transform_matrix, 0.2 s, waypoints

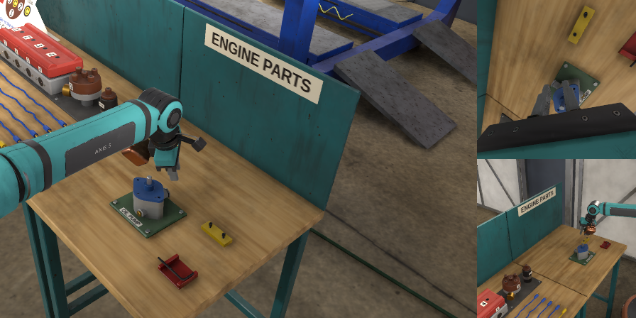R 569 342 161, 25 18 -95, -40 -87 -27, 24. Camera 267 -564 930, 37 71 -60, 91 -39 11
matrix: 0.881 -0.401 0.252 0.569 -0.450 -0.875 0.179 0.342 0.149 -0.271 -0.951 0.161; gripper: 0.024

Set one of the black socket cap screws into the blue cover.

matrix: 0.914 -0.360 0.186 0.614 -0.382 -0.918 0.102 0.300 0.134 -0.164 -0.977 0.116
